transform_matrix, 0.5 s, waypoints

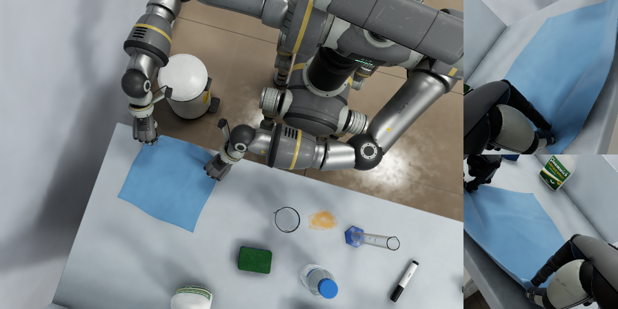R 552 -510 53, 4 1 -100, 95 32 4, 0, tips 13 31 104, 14 43 105, 5 38 55, -9 35 49, -18 35 45. L 585 -312 14, 0 0 -100, -85 53 0, 0, tips 13 -32 105, 14 -45 106, 5 -36 62, -8 -33 55, -18 -33 49. Camera 706 -226 1059, -17 -5 -99, -28 96 0
right matrix: -0.316 0.948 0.040 0.552 0.949 0.316 0.013 -0.510 0.000 0.042 -0.999 0.053; gripper: 0.000; thumb: 0.013 0.031 0.104; index: 0.014 0.043 0.105; middle: 0.005 0.038 0.055; ring: -0.009 0.035 0.049; little: -0.018 0.035 0.045
left matrix: -0.532 -0.847 -0.001 0.585 -0.847 0.532 0.000 -0.312 0.001 0.001 -1.000 0.014; gripper: 0.000; thumb: 0.013 -0.032 0.105; index: 0.014 -0.045 0.106; middle: 0.005 -0.036 0.062; ring: -0.008 -0.033 0.055; little: -0.018 -0.033 0.049

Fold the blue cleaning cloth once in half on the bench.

right matrix: -0.316 0.948 0.040 0.553 0.949 0.316 0.014 -0.510 0.000 0.042 -0.999 0.053; thumb: 0.013 0.037 0.102; index: 0.015 0.037 0.103; little: -0.018 0.035 0.044
left matrix: -0.532 -0.847 -0.001 0.587 -0.847 0.532 0.001 -0.313 0.000 0.001 -1.000 0.028; gripper: 0.026; thumb: 0.013 -0.013 0.104; index: 0.012 -0.066 0.105; ring: -0.008 -0.033 0.056; little: -0.018 -0.033 0.050
